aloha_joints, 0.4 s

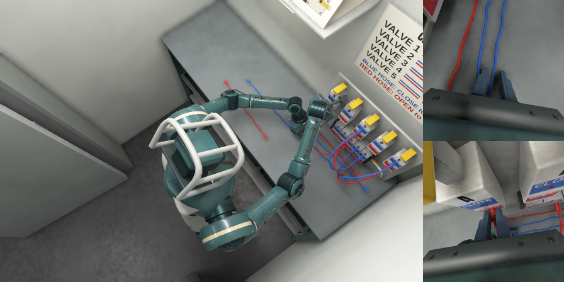R joints 70 -15 -42 56 26 -82 36, 629 122 234, 53 28 -80, 24 -96 -17, 11. L joints 46 25 -48 73 73 -68 -47, 561 85 16, 16 -56 -81, -97 -26 -1, 21. Torso joints 444. Base. Camera 104 -274 1393, 1 36 -93, 93 -34 -12
[0.804, 0.437, -0.845, 1.272, 1.266, -1.187, -0.829, 0.19, 1.217, -0.261, -0.733, 0.986, 0.451, -1.436, 0.635, 0.10, 0.444, 0.000, 0.000, 0.000]

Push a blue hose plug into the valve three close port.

[0.804, 0.437, -0.844, 1.268, 1.272, -1.188, -0.836, 0.06, 1.195, -0.248, -0.741, 1.033, 0.437, -1.439, 0.650, 0.00, 0.444, 0.000, 0.000, 0.000]
